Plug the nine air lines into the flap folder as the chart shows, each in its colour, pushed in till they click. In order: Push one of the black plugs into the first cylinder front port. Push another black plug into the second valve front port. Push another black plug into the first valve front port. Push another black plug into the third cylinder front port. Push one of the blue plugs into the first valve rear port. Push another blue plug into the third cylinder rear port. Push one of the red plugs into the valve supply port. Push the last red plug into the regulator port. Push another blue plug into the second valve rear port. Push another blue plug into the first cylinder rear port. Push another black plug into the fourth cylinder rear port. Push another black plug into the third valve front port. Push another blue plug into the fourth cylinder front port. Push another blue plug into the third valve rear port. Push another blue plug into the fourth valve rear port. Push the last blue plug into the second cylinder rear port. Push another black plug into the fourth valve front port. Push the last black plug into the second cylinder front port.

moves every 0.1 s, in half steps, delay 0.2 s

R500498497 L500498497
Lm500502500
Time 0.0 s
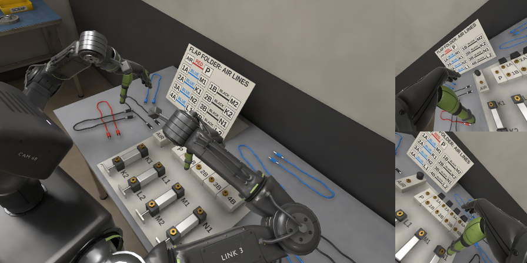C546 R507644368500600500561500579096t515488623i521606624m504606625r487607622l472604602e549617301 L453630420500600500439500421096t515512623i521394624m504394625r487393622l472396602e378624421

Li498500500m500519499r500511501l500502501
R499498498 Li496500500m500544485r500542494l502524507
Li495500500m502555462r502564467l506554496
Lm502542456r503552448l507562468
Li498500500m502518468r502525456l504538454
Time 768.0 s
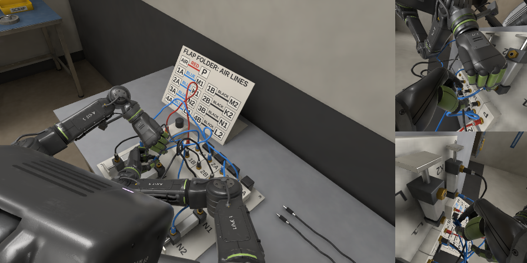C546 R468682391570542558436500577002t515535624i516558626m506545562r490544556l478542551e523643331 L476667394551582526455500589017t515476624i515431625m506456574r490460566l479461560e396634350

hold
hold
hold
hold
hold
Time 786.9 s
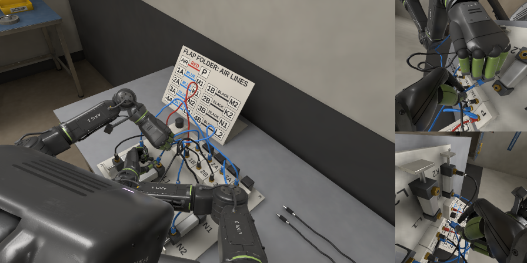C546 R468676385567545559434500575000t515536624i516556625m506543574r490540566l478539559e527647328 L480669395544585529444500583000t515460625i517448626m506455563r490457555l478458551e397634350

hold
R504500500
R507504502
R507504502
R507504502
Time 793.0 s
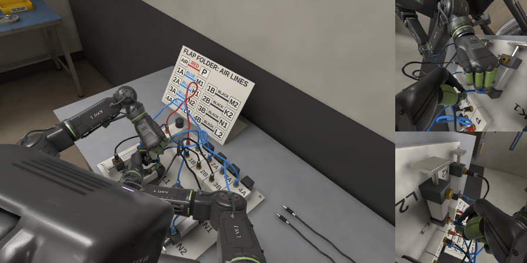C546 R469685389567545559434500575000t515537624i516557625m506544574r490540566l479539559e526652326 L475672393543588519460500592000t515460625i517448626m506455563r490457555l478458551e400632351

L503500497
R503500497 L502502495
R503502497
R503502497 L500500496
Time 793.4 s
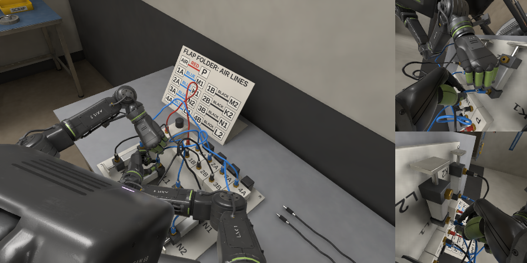C546 R469685389567545559433500575000t515537624i516557625m506544574r490540566l479539559e526652326 L475671393543588519460500592000t515460625i517448626m506455563r490457555l478458551e400632351

L501500497
Ri500499500
R501498497
hold
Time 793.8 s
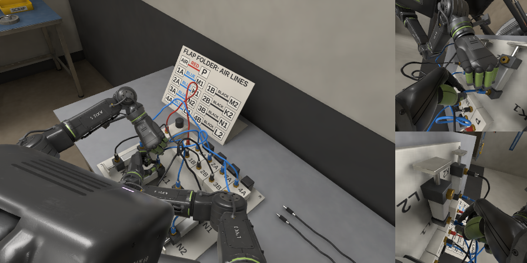C546 R469686389567545559434500575000t515537624i516557625m506544574r490540566l479539559e527652326 L475672393543588519460500592000t515460625i517448626m506455563r490457555l478458551e400632351

hold
hold
hold
R502500499 L501500497
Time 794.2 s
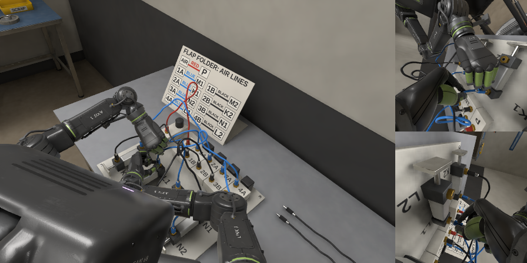C546 R469686388567545559434500575000t515537624i516557626m506544574r490540566l479539559e527652326 L475672393543588519460500592000t515460625i517448626m506455563r490457555l478458551e400632351

R502502499 L501502497
R502504499 L502504499
L502504499
R502500499i500501500
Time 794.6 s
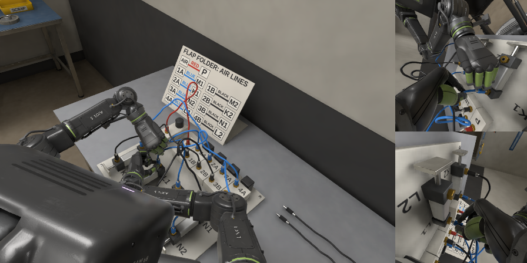C546 R469686389567545559433500575000t515537624i516556625m506544574r490540566l479539559e527652326 L475673393543588519460500592000t515460625i517448626m506455563r490457555l478458551e400632351

hold
hold
hold
R500498500t500495500i499506500
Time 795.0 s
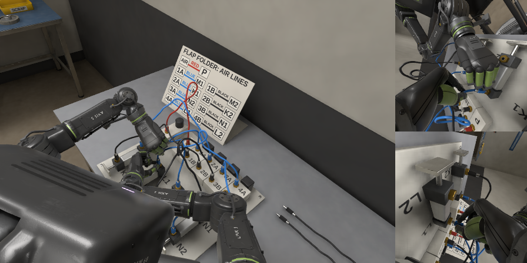C546 R469687389567545559433500575000t515537624i516557625m506544574r490540566l479539559e526652325 L475673393543588519460500592000t515460625i517448626m506455563r490457555l478458551e401632351

R499496503t500493500i499509500
R500494504499500503500t500493500i499510500
R500492504i499504500
R502492506498500501500
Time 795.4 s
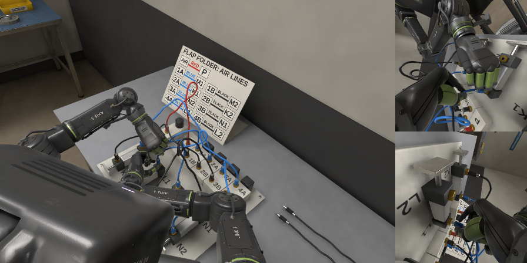C546 R469687389567545559434500575006t515532624i515563625m506544574r490540566l479539559e526652325 L475673393543588519460500592000t515460625i517448626m506455563r490457555l478458551e401632351

R505494507i500499500
R508496505
R510498503
R508498503
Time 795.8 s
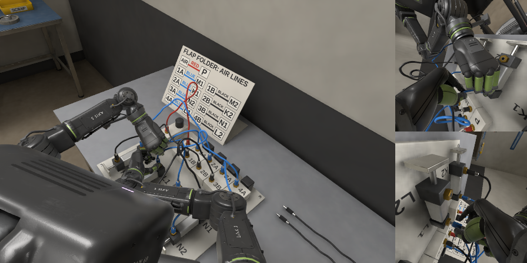C546 R469686391566547559434500575010t515529624i515565625m506544574r490540566l479539559e526651326 L475673393543588519460500592000t515460625i517448626m506455563r490457555l478458551e401632351

R508498503
hold
hold
R502496499
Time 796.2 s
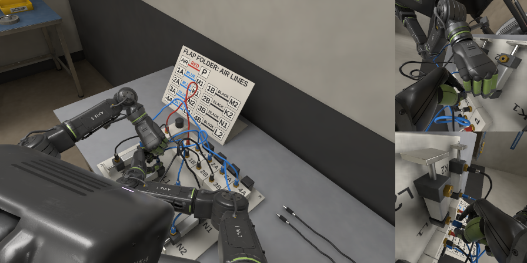C546 R470686392566547559434500575010t515529624i515565625m506544574r490540566l479539559e527651326 L475673393543588519460500592000t515460625i517448626m506455563r490457555l478458551e401632351

hold
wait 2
R503500497
R505500496t500504500i500496500
hold
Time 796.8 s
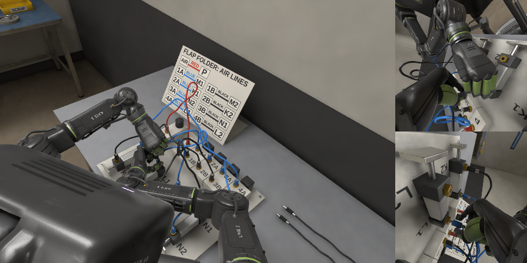C546 R471685392566547559434500575010t515529624i515565625m506544574r490540566l479539559e527651326 L475673393543588519460500592000t515460625i517448626m506455563r490457555l478458551e401632351

Rt500504500i500495500
Rt500504500i501495500
Rt500504500i501495500
Rt500501500i500499500
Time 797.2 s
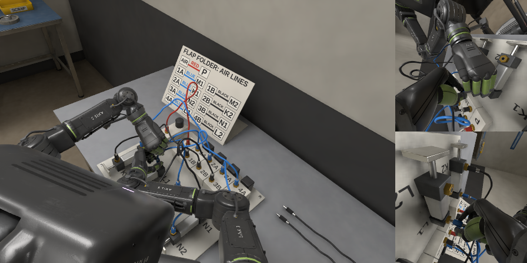C546 R471686392566547559434500575005t515533624i515561625m506544574r490540566l479539559e528651326 L475673393543588519460500592000t515460625i517448626m506455563r490457555l478458551e401632351

Rt501510497i502489496m500500498r500500499l500500499
Rt502520492i503480491m500500497r500500497l501500497
Rt503528488i505473487m500500497
Rt503528487i505473486m500500497r500500497
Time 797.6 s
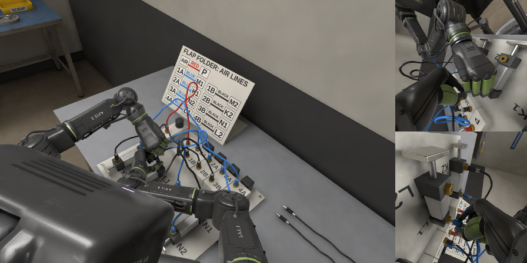C546 R471686392566547559434500575002t515534624i516558625m506544573r490540565l479539559e528651326 L475673393543588519460500592000t515460625i517448626m506455563r490457555l478458551e401632351

Rt504528487i506473486m500500497r500500497l501500497
Ri506471485m500500497
Rm500500497r500500497
Rm500500497r500500497l500500498
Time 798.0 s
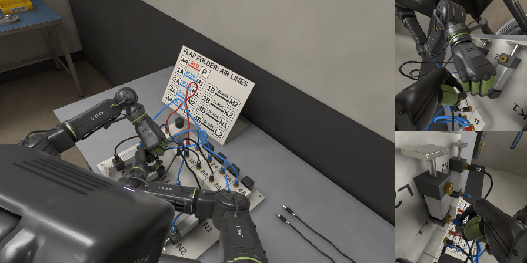C546 R471686393566546559434500575000t515537623i516557625m507544569r490540561l479539555e528651326 L475673393543588519460500592000t515460625i517448626m506455563r490457555l478458551e400632351

hold
Rm500500497r500501498l500501498
R499498498 L502500499
R500500500 L501502502
R500502500m500501498r499501499l500501499 L503504501
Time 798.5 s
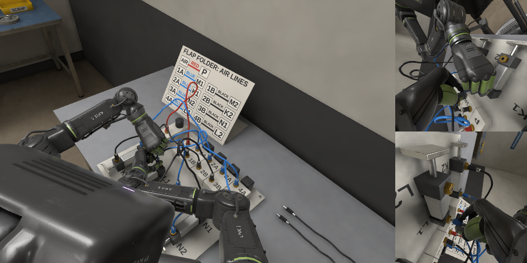C546 R471686393566546559434500575000t516537623i516557625m507544566r491540558l479539553e528651326 L475673393543588519460500592000t515460625i517448626m506455563r490457555l478458551e400632351

R499504498 L502504499
R499508498501500504500 L502506499
R500510496504500505500i505474487r500501499l500501499 L502506499
R500514494 L502506499
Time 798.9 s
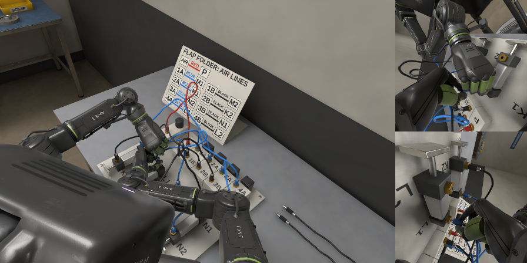C546 R472686393566546559434500575000t515538623i516555624m507545563r490541557l479541551e528651326 L475674394543588519460500592000t515460625i517448626m506455563r490457555l478458551e401632351

R500516494501498504500 L501508497
R497516493502498506500 L501506497
R496520491504500505500 L501506497
R496522491503500503500
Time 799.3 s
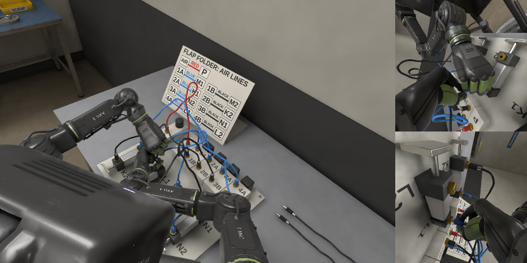C546 R472687394565546560434496575000t513540622i516554624m507545563r490542556l478542551e529652325 L475675394543588519460500592000t515460625i517448626m506455563r490457555l478458551e402633351

R495522491501498504500t510522490i506474486r500501500 L499506498
Rt508522490i505474486
hold
hold
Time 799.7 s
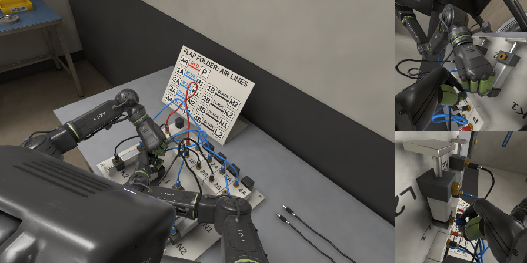C546 R472689394564546562434491575000t510542621i516554624m507545563r490542556l478542551e529654324 L475675394543588519460500592000t515460625i517448626m506455563r490457555l478458551e402633351

hold
hold
R496504491
R498496494t507516493i504480490
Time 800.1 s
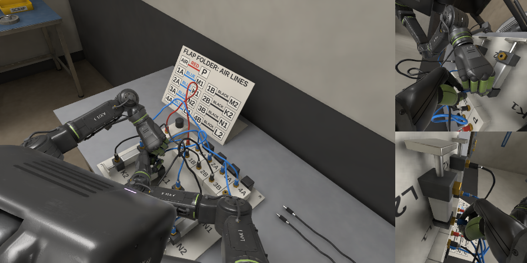C546 R473689394563546562434490574000t509543621i517554624m507545563r490543556l478542551e530654324 L475675394543588519460500592000t515460625i517448626m506455563r490457555l478458551e402633351

R498496494t502505498i501493497 L499502496
Rt499499500i500501500
Rt499497500i500503500 L499500496
R496496495t499495500i499505500 L499498496
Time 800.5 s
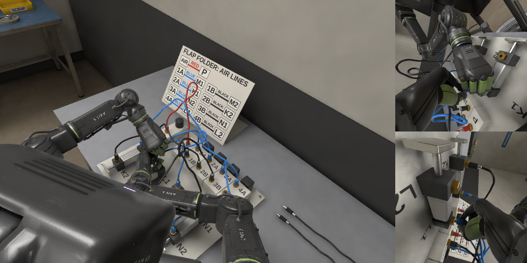C546 R473689394563546562434491574000t510542621i516555624m507545563r490543556l478542551e530654324 L475675394543588519460500592000t515460625i517448626m506455563r490457555l478458551e402633351

R491482493497500497500t503489501i499508500m500498503r500499502l500499503 L499498496
R488468492495500491500t505488503i499508501m500499504r500498506e487480516 L499498498
R489466494494500490500t505492503m500499507r500499505l501498506
R492472497493500492500i500502501r500499503l500499503 L501500497
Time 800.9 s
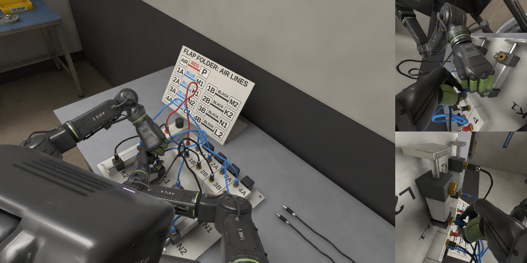C546 R471687393564546561433493574004t510534622i516562624m507544565r490542557l478541552e530653324 L475675394543588519460500592000t515460625i517448626m506455563r490457555l478458551e402633351

R497482497496500495500r500500502
Rt501500500i500499500m499500502r500500502l500500502
Rm499500502r500500502
Rm500500502r500500502
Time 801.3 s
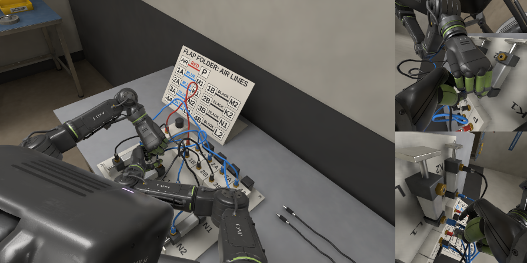C546 R470682393566545560433500574012t514528624i515566626m507543570r490541562l478540556e527650327 L475675394543588519460500592000t515460625i517448626m506455563r490457555l478458551e402633351

Rm500500502r500500502l500500502
Rm500500502
Rt501501500i500498500m500500502r500499502
R500500496t501506499i501494499m500501500r500499500l501500500
R500502494500502500500t501501500i500499500m500500501r500500501l501500501
R500500494
R500498496500500500500t500498500i499502500m500500501
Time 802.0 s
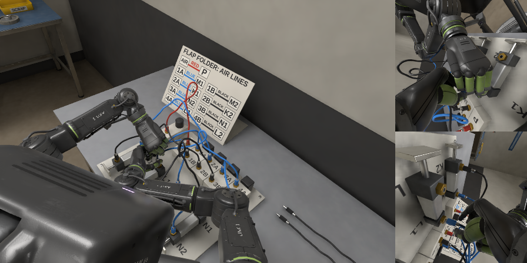C546 R470682392566545560433500574009t515530624i516564625m506543574r490540566l479540559e527650327 L475675394543588519460500592000t515460625i517448626m506455563r490457555l478458551e402633351

hold
hold
Rt499504500i500496500
hold
Ri501496500
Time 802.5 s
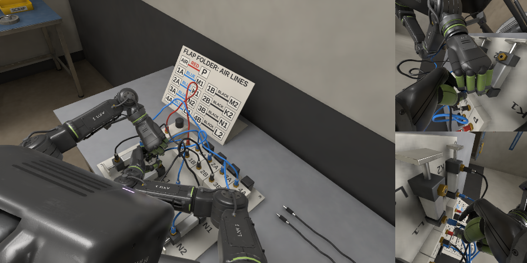C546 R470683392567545559433500575009t515530624i515564625m506544574r490541566l479540560e527650327 L475675394543588519460500592000t515460625i517448626m506455563r490457555l478458551e402633351

Rt500503500i500495500
Rt500503500i500496500
Rt500503500i500495500
Rt500503500
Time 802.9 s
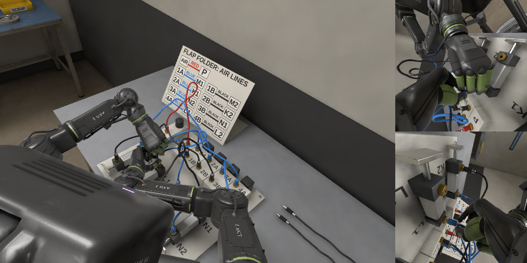C546 R470683392567545559433500575003t515534624i516559625m506544574r490541566l479540560e527650327 L475675394543588519460500592000t515460625i517448626m506455563r490457555l478458551e402633351

Rt501500500i500498499
Rt501510497i502489496m500500498r500500498l500500498
Rt502521492i504478491m500500497r500500497
Rt503527488i505473487m500500497l500500497
Rt503526489m500500497r500500497
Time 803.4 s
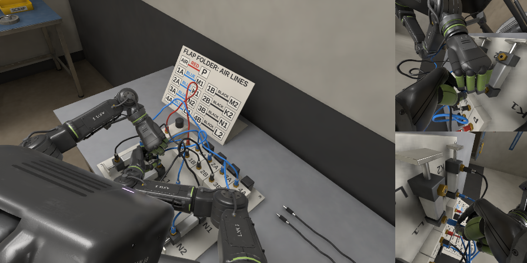C546 R470683392567545559433500575000t515536624i516555625m506544573r490541565l479540559e527650327 L475675394543588519460500592000t515460625i517448626m506455563r490457555l478458551e402633351

Rm500500497r500500497l500500498
Rm500500497l500500498
Ri505474487m500500497r499500497l500500498
Rm500500497l501501498
Rm500500497r500500497l501501498
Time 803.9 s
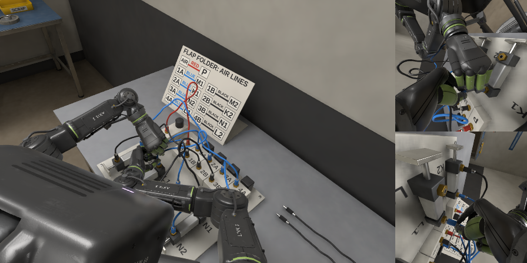C546 R470682392567545559433500575000t516537624i517554625m506544569r491541561l479540555e527650327 L475675394543588519460500592000t515460625i517448626m506455563r490457555l478458551e402633351

hold
R504502499501500502500t503526489m500500497r500501497l500500498
R504504499503500503500 L500502496
R504508499503500503500 L500504496
R506512498503500503500m500501499r500501499l500501499 L501504497
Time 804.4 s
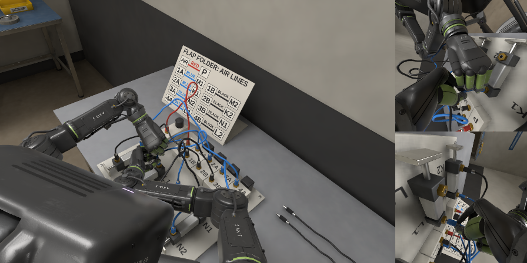C546 R470683392566545560433499575000t515537624i516554625m506544565r490541558l479541553e527650327 L475675394543588519460500592000t515460625i517448626m506455563r490457555l478458551e402633351

R506514500503500503500 L501506497
R506518500501500504500 L501508497
R506520498501500504500
R506518498 L502506499
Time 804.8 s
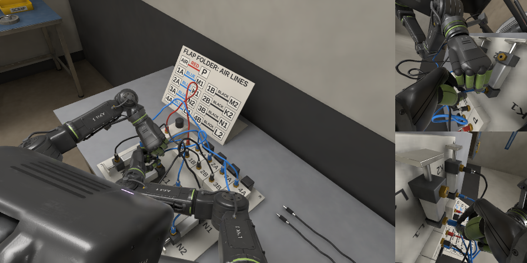C546 R469684392565545561433495574000t513538624i516554625m507545563r490542556l478541551e528651326 L475675394543588519460500592000t515460625i517448626m506455563r490457555l478458551e402633351

R506514498t506524490i505476488r499501500
Rt505519493i504481492
Rt504513496i502486495m500500501r500500501l500500501
Rt504507498i502492497m500499503r500500502l500499502
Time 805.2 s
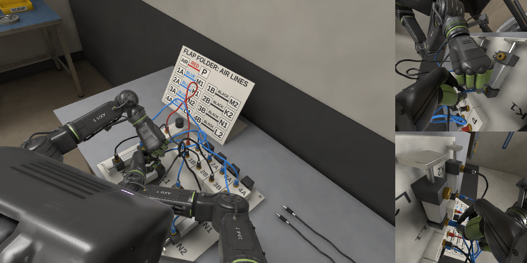C546 R469685392564545562433493574000t512538624i516554625m507545563r490542556l478542551e528653325 L475676394543588519460500592000t515460625i517448626m506455563r490457555l478458551e402633351

R506512498498502501500i501492497m500499504r500499503l501499503 Lt504466483
Rm500499504r500499504l501499503 Lt502476489i504522489m500501502r500501502l500501501
Rm500500503 Lt501497496i501501497m500501506r500502506l501502505
R508512499497500499500m500500503l500499502 Lt500512499i498483501m500503509r500501506l500501505
Rr500500501 Lt500516500i498483500m500501508r500502508l501502507
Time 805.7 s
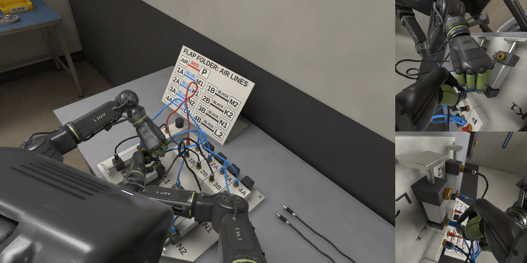C546 R469685392564545562434492574000t512537624i516555625m507544567r490541559l479540554e528653325 L475676394543588519460500592000t515460625i517448626m507455563r490457556l478458551e402633351

Lt500517501i498484500m500501504
Lt500508501i499495500m500500502
Lt500501500i499500500m500499502l500500501
hold
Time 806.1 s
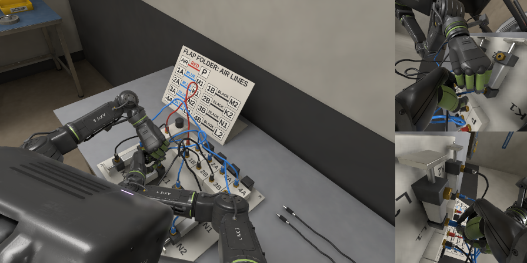C546 R469685392564545562433492574000t512537624i516555625m507544570r490541561l478539556e528653325 L475677394543588519460500592013t515473624i515433625m507457572r490460565l479461558e402634351

Lt500498500i500502500
L499496498t500500501i501500500
L494488496
L486476492t500501500i500498500
L477464490
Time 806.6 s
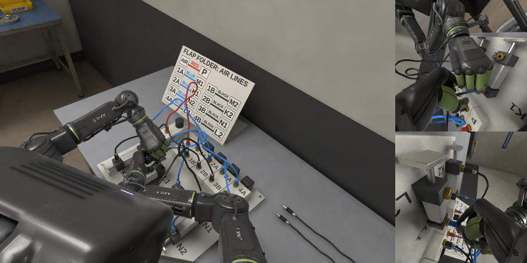C546 R470685392564545562433492574000t512537624i516555625m507544570r490541562l478539556e528653325 L475677394543588519460500592015t515474624i515432625m507457574r490460566l479461559e402633351

L469454486
L464448486t500501500
L467450487
L481470490
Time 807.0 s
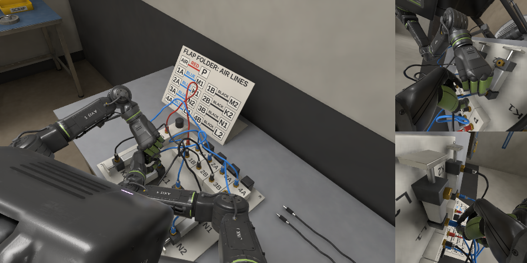C546 R469685392564545562433492574000t512537624i516555625m507544570r490541562l478539556e528653325 L470669392543588519460500592017t515475624i515431625m507457574r490460566l479461559e396631350

L495490498
L502498499
R506510498
hold
